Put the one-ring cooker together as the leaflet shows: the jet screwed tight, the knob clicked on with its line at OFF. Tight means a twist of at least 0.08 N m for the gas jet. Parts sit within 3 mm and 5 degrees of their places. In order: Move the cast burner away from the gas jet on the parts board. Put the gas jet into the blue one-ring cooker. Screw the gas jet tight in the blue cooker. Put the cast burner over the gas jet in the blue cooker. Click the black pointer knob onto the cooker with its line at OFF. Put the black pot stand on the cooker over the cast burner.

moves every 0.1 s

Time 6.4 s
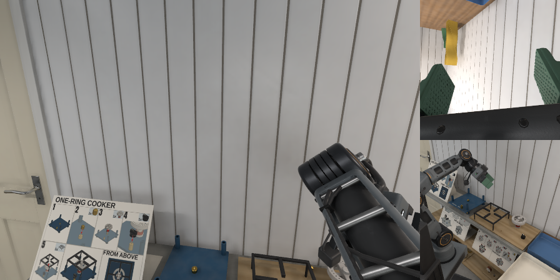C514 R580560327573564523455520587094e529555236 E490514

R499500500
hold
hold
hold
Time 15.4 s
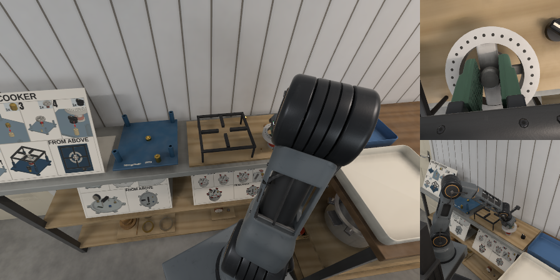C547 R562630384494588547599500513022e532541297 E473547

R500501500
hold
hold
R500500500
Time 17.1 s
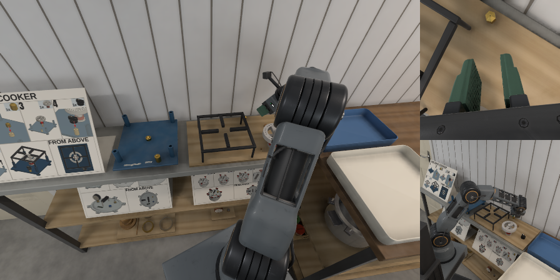C547 R551625411457583535563501577026e541554321 E473547

R489513526502478503500
R494512515501487502500
R498510505
R499505500
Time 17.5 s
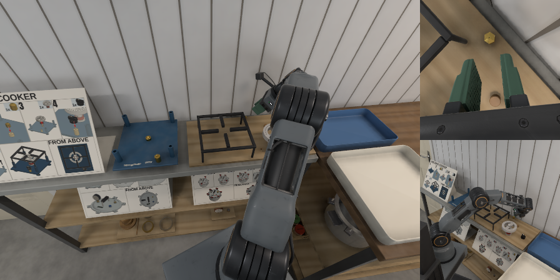C547 R548631418448581526545501589026e544564331 E473547

hold
hold
hold
R501495500
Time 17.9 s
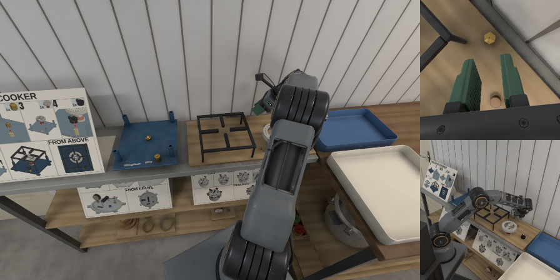C547 R548631418448581526545501589026e544564331 E473547

R499491501
R493494503
R487501506
R484513508
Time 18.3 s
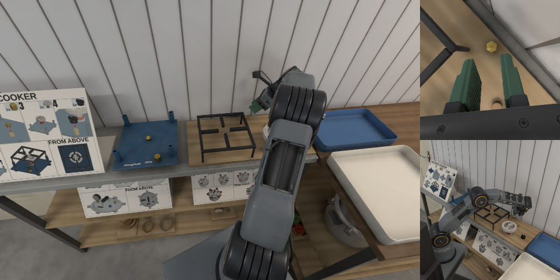C547 R544630420448581526545501589026e542564331 E473547

R482523509
R482527509
R486524507501500499500
R490519505
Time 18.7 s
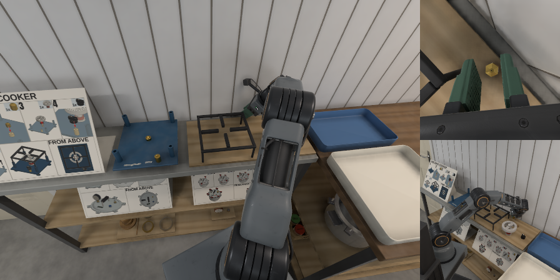C547 R537641423448581526545500589026e540567335 E473547

R494515503
R497510501
R498506501
hold
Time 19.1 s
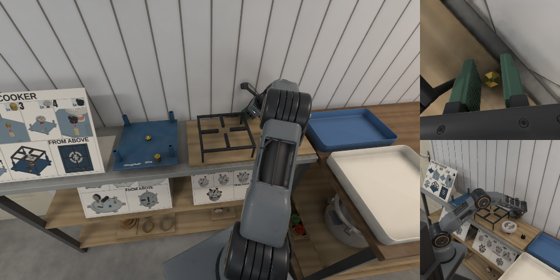C547 R536645424448582526545500589026e540569337 E473547

hold
hold
R500500500500500500474
hold
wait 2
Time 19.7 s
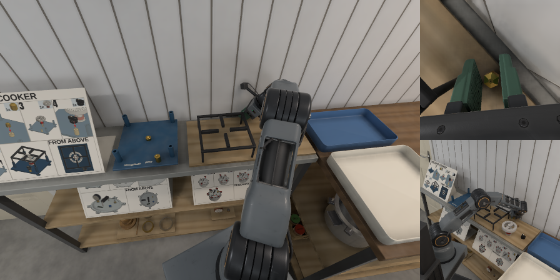C547 R536645424448582526545500589019e540570337 E473547

hold
hold
R500499499
R501495499
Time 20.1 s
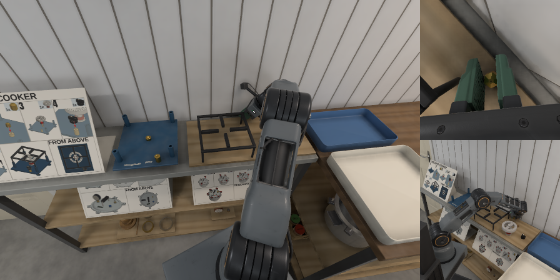C547 R536644424448582526545500589017e540569337 E473547

R503489499
R505482498
R507477496
R506480497
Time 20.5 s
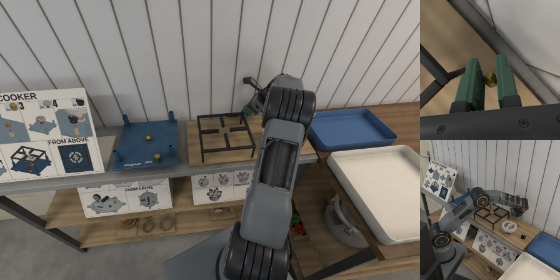C547 R538636423449582527545499589017e540566334 E473547

R504486498
R502494499
hold
hold
hold
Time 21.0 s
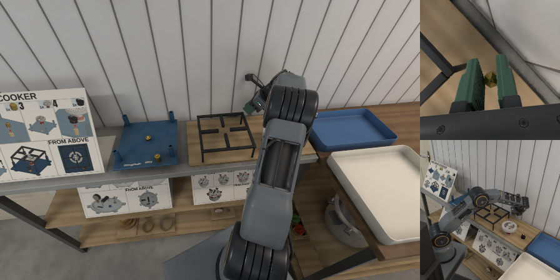C547 R539634422448582526545500589017e540565333 E473547

R500492500
R498483500
R488474496500499500500
R476470492500498500500
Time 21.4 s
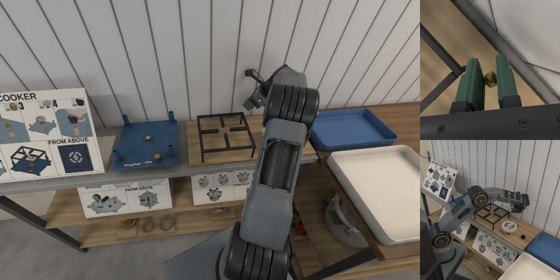C547 R537627422448581526545500589017e538562331 E473547

R463479486500497500500
R453492482500496501500
R448500481500495500500
R447501481500495500500
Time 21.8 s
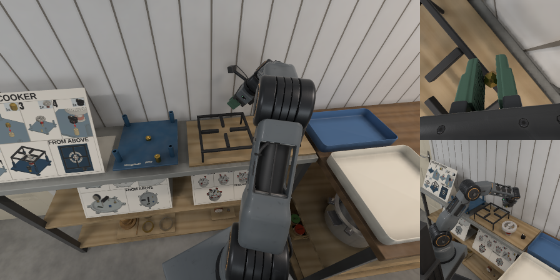C547 R517622415447581523540499592017e530554324 E473547

R448501481499495500500
R448502481499495500500
R448502481500495500500
R448501481500495501500
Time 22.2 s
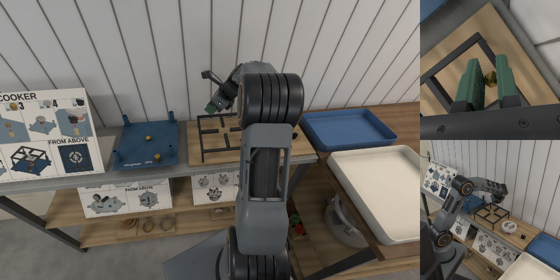C547 R494623406446582519533500594017e522550319 E473547

R448501481500496501500
R448501481500496500500
R447501481500495500500
R448501481500495500500
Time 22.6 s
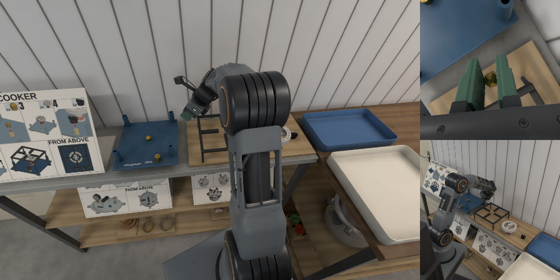C547 R471623398444581515526500596017e514548315 E473547

R449501481500495500500
R448501481500495500500
R448502481500496501500
R450503482500496501500
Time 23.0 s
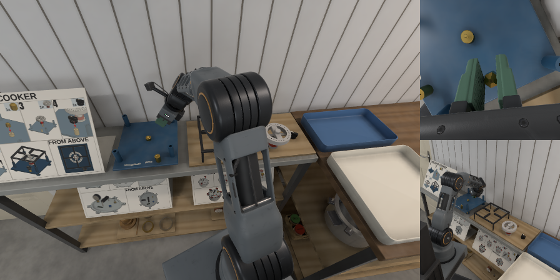C547 R448624389443582511520500598017e506548313 E473547

R458508485500496500500
R469514489500497500500
R484515494
R496511498
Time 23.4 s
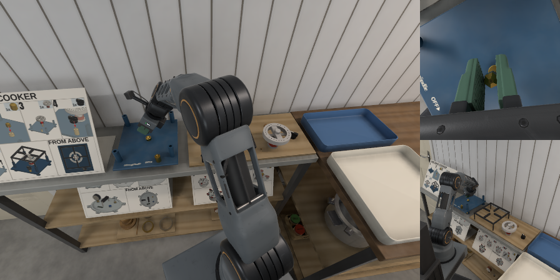C547 R434629384443582509515500599017e500550314 E473547

R501506500
hold
hold
hold
R500502501
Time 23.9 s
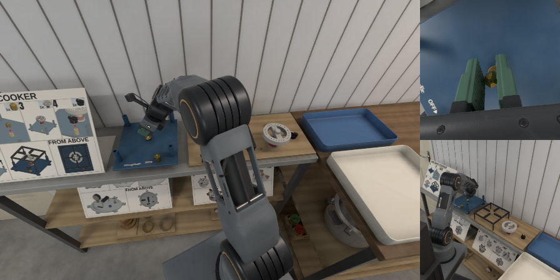C547 R434631384443581509516500599017e500551315 E473547

R499505502
R499508502
R499508501
R500507500
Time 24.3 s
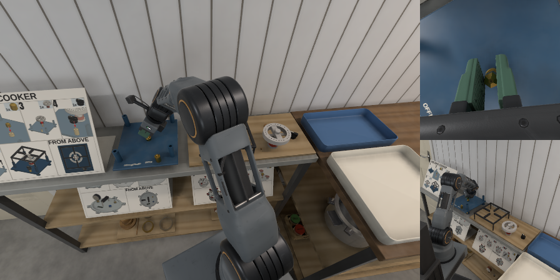C547 R434634385443581509516500599017e499552316 E473547

R500505500
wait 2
R500501500500500500514
R500501500500500500511
hold
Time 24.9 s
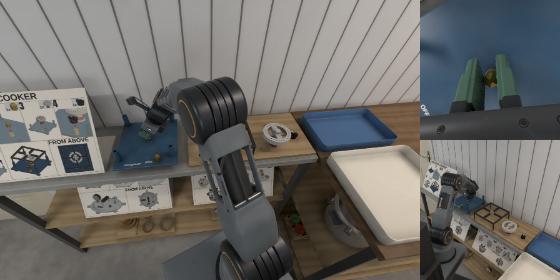C547 R434635385443581509516500599017e498552316 E473547

hold
hold
hold
R500500500500500498500
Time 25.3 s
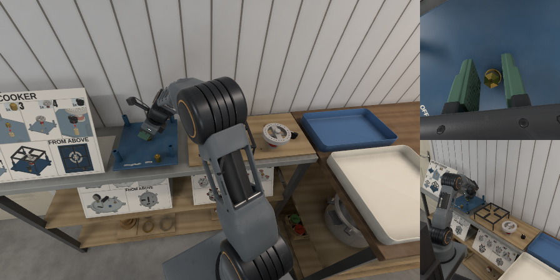C547 R434635385443582509516500599028e498552316 E473547

R501501500499500493500
R501503499498500486500
R502504499496500478500
R503504499495500472500
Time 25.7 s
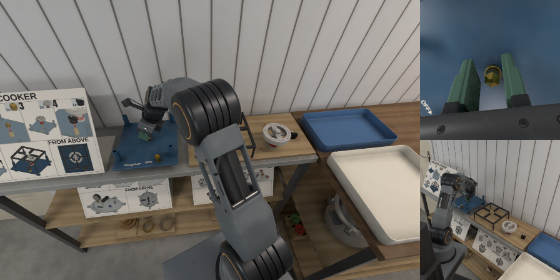C547 R434636385461592506515500599028e495554317 E473547

R505504500495500470500
R505503500496500474500
R503502500497500482500
R501501500499487490500
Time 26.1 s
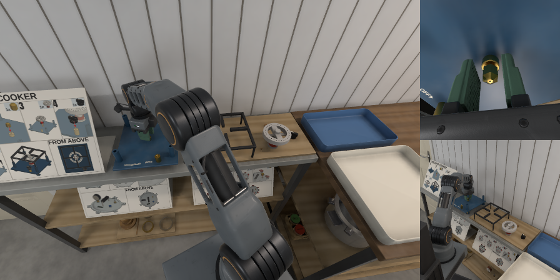C547 R436637385496600500516500599028e487561321 E473547

R500501500500465495500
R500500500500450499500
R500500500500445500500
R500500500500445501500
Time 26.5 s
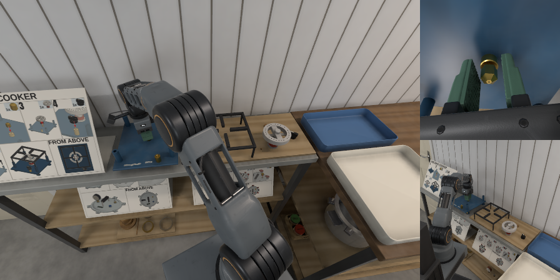C547 R436637385501600500452500588028e486562321 E473547

R500500500499446501500
R501500500500445500500
R500500500500445500500
R500499500500444500500
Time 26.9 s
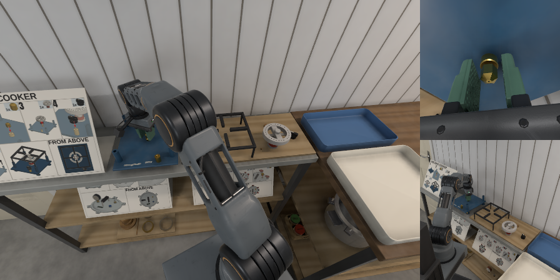C547 R436637385501600500403501523028e486562321 E473547

R500500500500445500500
R500500500500457500500
R500500500500476500500
R500500500500491500500
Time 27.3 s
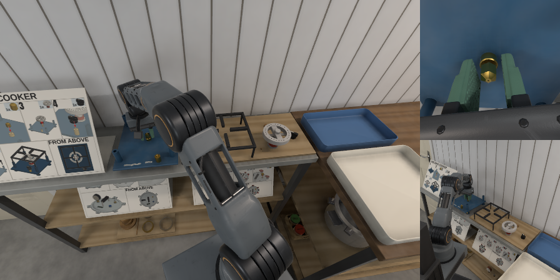C547 R436637385501600500407501462028e486562321 E473547

hold
hold
R501500500
R502501500499500500472
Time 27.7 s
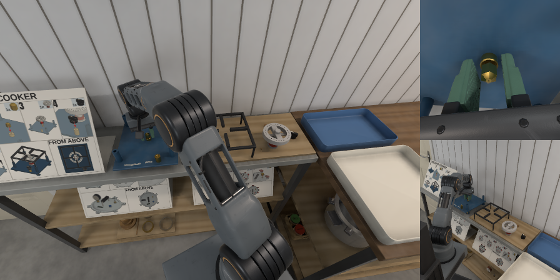C547 R436637385501600500408501461028e486562321 E473547

hold
hold
hold
hold
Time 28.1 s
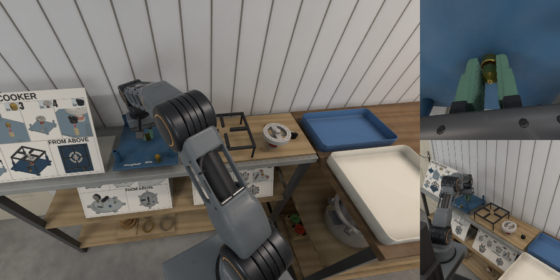C547 R437638385501600499408500460017e486562321 E473547

hold
R500500500501504500500
R500500500501524500500
R500500500500544500500
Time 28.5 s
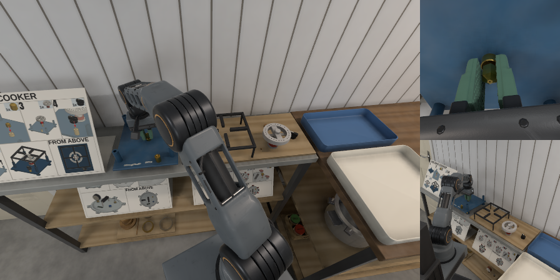C547 R437638385500600500401500484017e486562321 E473547

R500500500500553500500
R500500500500555500500
R500500500500556500500
R500500500500556500500
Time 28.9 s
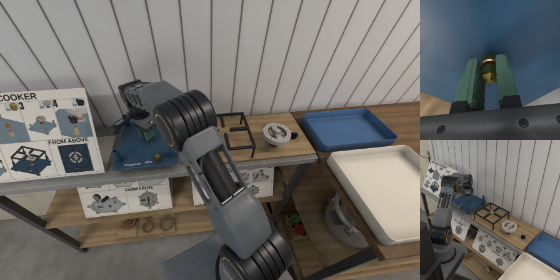C547 R437638385500600500422500563017e486562321 E473547

R500500500500555500500
R500499500500554499500
R500499500500554499500
R500499500501556500500
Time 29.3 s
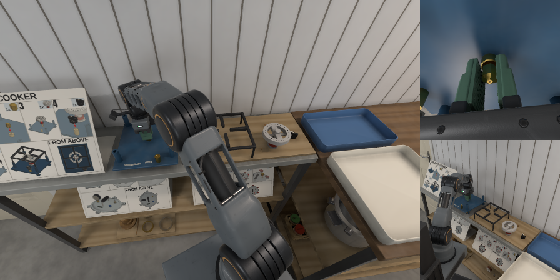C547 R437638384500600500494500600017e486562321 E473547

R500499500501555500500
R500499501500555500500
R500499501500555500500
R500499501500554500500
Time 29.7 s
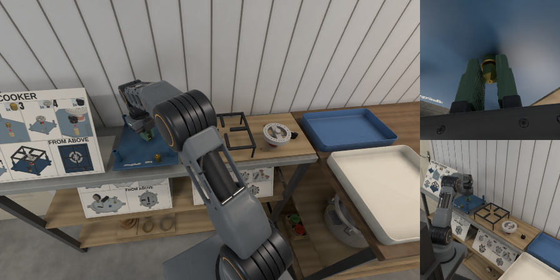C547 R437638385500600500570500571017e486562321 E473547

R500499501500555500500
R500499501501556499500
R500499501501556499500
R500499501500555500500
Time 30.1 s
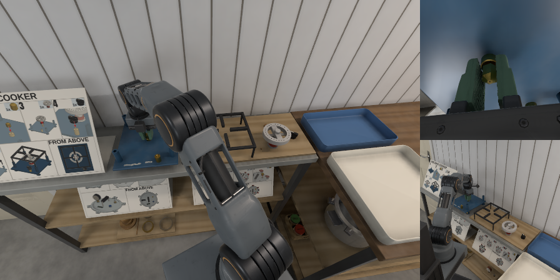C547 R437638385501600500600499495017e486562321 E473547

R500499501500555500500
R500499501501554500500
R500499501501556500500
R500499501501555500500
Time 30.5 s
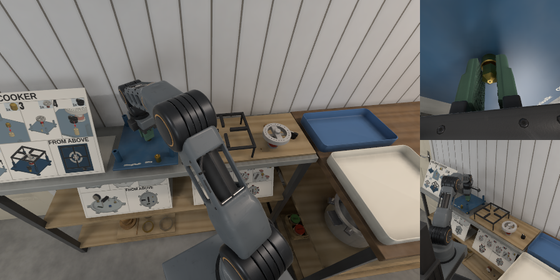C547 R437638385500600500563499423017e486562321 E473547

R500499501500555500500
R500499501500553500500
R500499501501544499500
R500499501501531499514
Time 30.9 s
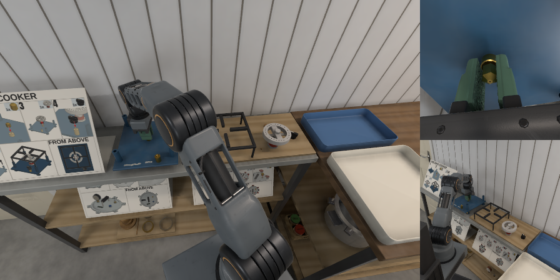C547 R437638385501600500497500400017e486562321 E473547

R500499500500517500508
hold
hold
hold
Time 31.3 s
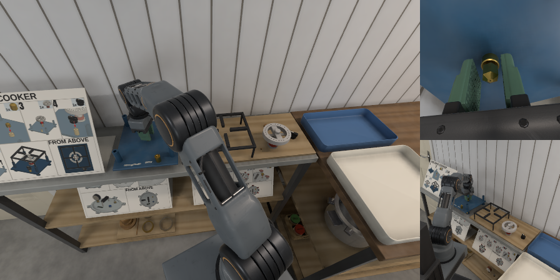C547 R436638385500600500488500401025e486562321 E473547

hold
hold
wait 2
R500500500500477500500
R500500500500454500500
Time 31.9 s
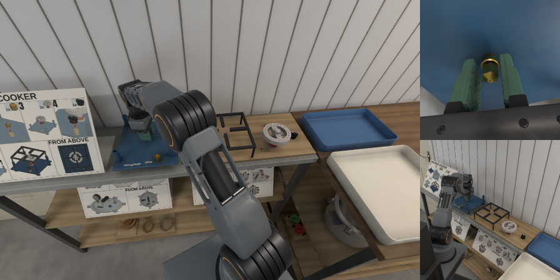C547 R436638385501600500502500400025e486562321 E473547

R500500500500445500500
R500500500500445500500
R501500500500445500500
R501500500499445500500
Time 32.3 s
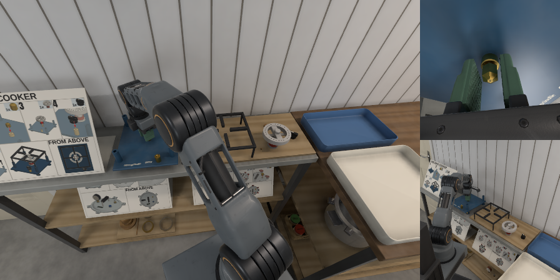C547 R437638384501600500575500434025e486562321 E473547

R500500501499445500500
R500500501499444500500
R500500500500445500500
R500500500500445501500
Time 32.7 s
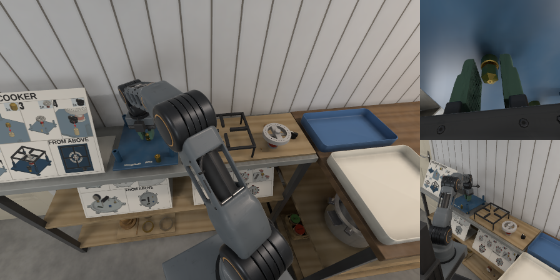C547 R437638385501600500599499511025e486562321 E473547

R500500500499444501500
R500500500500444500500
R500500500500445500500
R500499499500445500500
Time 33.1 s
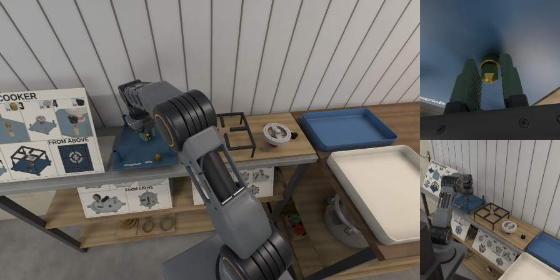C547 R437638385500600500558500582025e486562321 E473547

R500500500500445500500
R500500500500445500500
R500500500500444500500
R500500500500446500500
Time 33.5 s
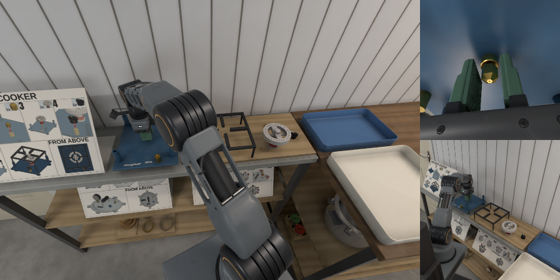C547 R437638385500600500468500595025e486562321 E473547

R500500500500445500500
R500500500499444500500
R500500500499445500500
R500500500500445500500
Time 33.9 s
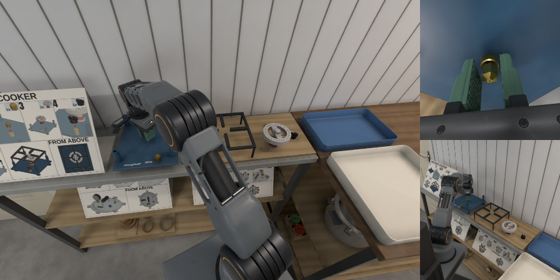C547 R437638385500600499413501549025e486562321 E473547

R500500500500444500500
R500499500500447500500
R500500500500457500500
R500500500500470501500
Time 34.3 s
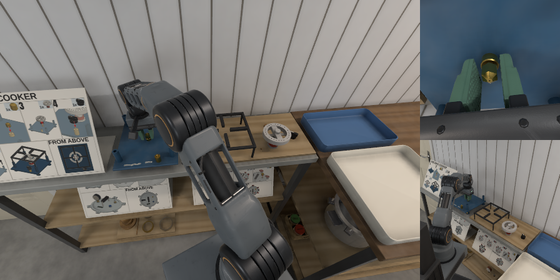C547 R436638385501600500403501475025e486562321 E473547

R500500500500483500500
hold
R500500500
R501500500500501500475
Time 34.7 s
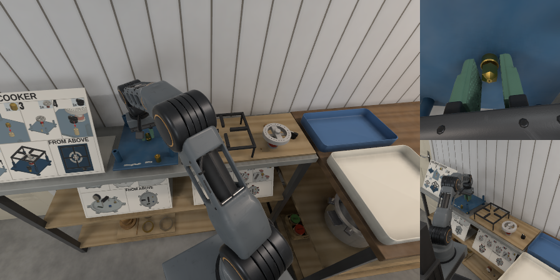C547 R436638385501600500408501461025e486562321 E473547

hold
hold
hold
hold
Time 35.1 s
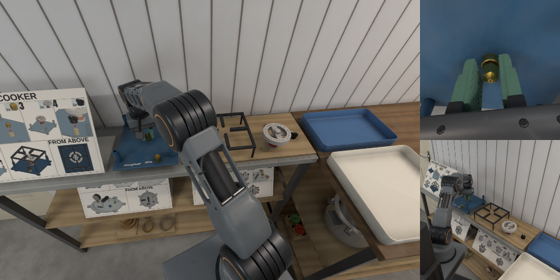C547 R437638385501600500408501461019e486562321 E473547

hold
hold
hold
R500500500500523500500
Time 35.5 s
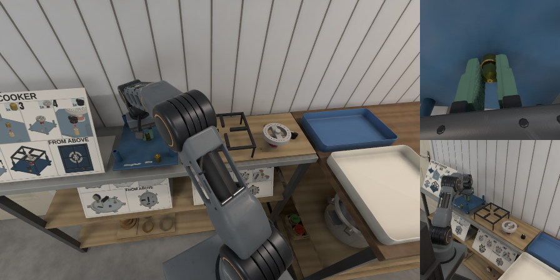C547 R437638385501600500406501466017e486562321 E473547

R500500500500546500500
R500500500500554500500
R500500500500555500500
R500500501500556500500
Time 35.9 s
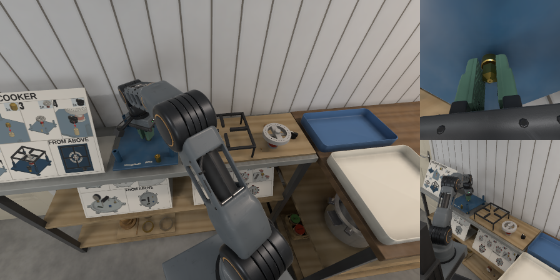C547 R437638385501600499411501545017e486562321 E473547

R500500501501556500500
R500500501501555500500
R500500500500555500500
R500500500500555500500
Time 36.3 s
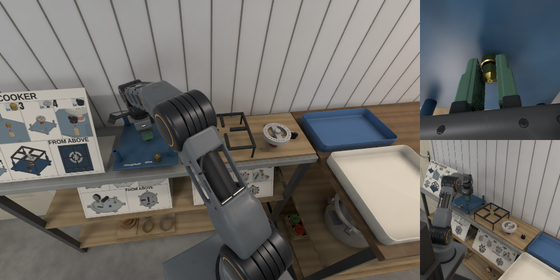C547 R437638385500600500474500596017e486562321 E473547

R500500500500556500500
R500500500500555500500
R500500500501555499500
R500500501500555499500
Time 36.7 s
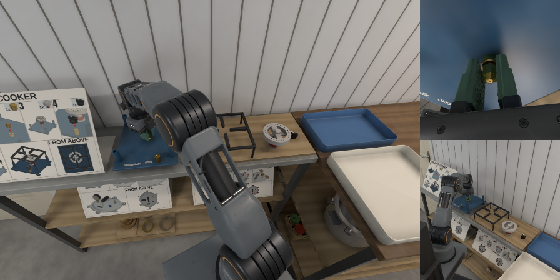C547 R437638385501600500554500584017e486562321 E473547

R500500500500555500500
R500500501501556500500
R500499500501555500500
R500499500500555500500
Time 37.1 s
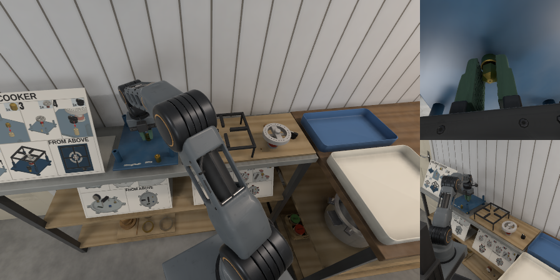C547 R437638384500600500599500516017e486562321 E473547

R500499500500554500500
R500499500500555500500
R500499500500555500500
R500499500500555499500
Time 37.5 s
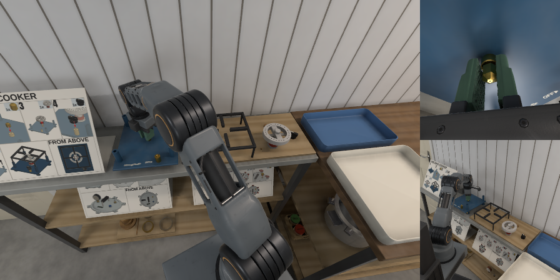C547 R437638384500600500578500437017e486562321 E473547

R500499501500556499500
R500499501501555500500
R500499500501553500500
R500499500500543500500
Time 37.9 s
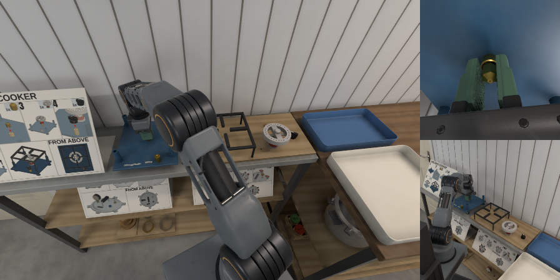C547 R437638384500600500509500400017e486562321 E473547

R500499500500531500515
R500499500500517500508
hold
hold
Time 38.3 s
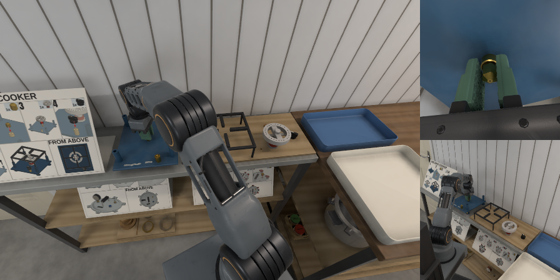C547 R437638385500600500487500401022e486562321 E473547

hold
R500500500500500499500
hold
R500501500500500500500
